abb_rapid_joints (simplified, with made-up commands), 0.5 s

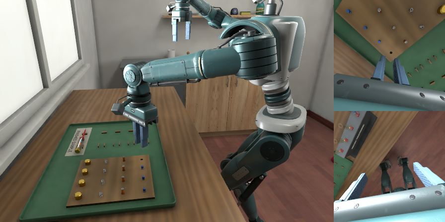R joints 103 10 -68 85 -78 115 -100, 417 -2 331, 0 0 -100, 0 -100 0, 110. L joints 78 115 -91 112 -90 77 -107, 234 550 80, 0 0 -100, 97 -26 0, 20. Torso joints 377. Base. Camera -187 1048 442, 51 -77 -38, -84 -55 0
T_ROB_R: MoveAbsJ [103.1,10.1,-68.0,84.6,-78.3,114.8,-100.4], v10, fine, tool0;
T_ROB_R: g_MoveTo 110.0;
T_ROB_L: MoveAbsJ [77.5,114.5,-90.5,112.4,-89.6,76.9,-107.1], v10, fine, tool0;
T_ROB_L: g_MoveTo 19.6;
Set_torso [376.9];
Set_base [0.0,0.0,0.0];

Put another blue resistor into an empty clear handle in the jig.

T_ROB_L: MoveAbsJ [77.9,116.5,-97.6,107.0,-90.2,70.7,-114.6], v150, fine, tool0;
